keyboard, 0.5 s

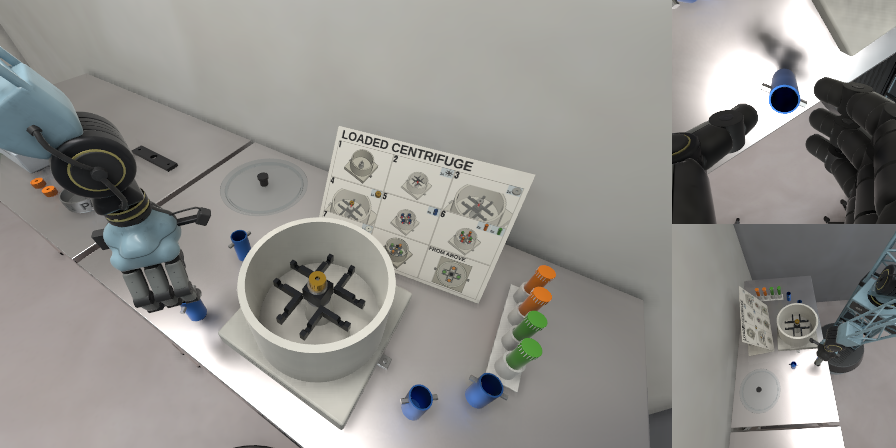R -295 502 318, 1 100 -1, 30 -1 -95, 48, tips 0 -37 176, 30 35 178, 0 34 179, -30 34 178. Camera 640, 1 74 68, 100 -1 0

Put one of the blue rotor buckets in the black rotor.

> a1 f8
